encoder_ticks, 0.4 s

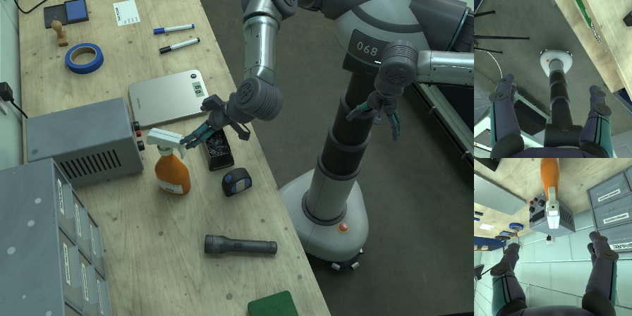R joints 119 8 39 54 97 92 -159, 465 -244 1184, 12 -72 -69, 99 17 0, 82, tips 0 -47 96, 8 47 97, -8 46 97. L joints 122 28 74 115 116 79 -10, 273 62 1145, 0 0 -100, 0 -100 0, 83, tips 0 50 96, 8 -49 97, -8 -49 97. Torso joints 452. Camera 878 72 1839, -49 -27 -83, -47 88 -1
3402,2141,2496,2660,3152,3098,235,82,0,-47,96,8,47,97,-8,46,97,3438,2366,2894,3351,3370,2951,1937,83,0,50,96,8,-49,97,-8,-49,97,452

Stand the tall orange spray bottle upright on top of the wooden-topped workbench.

3409,2126,2503,2645,3160,3116,227,83,0,-50,95,8,49,96,-8,49,96,3438,2366,2894,3352,3370,2951,1937,83,0,50,96,8,-49,97,-8,-49,97,452
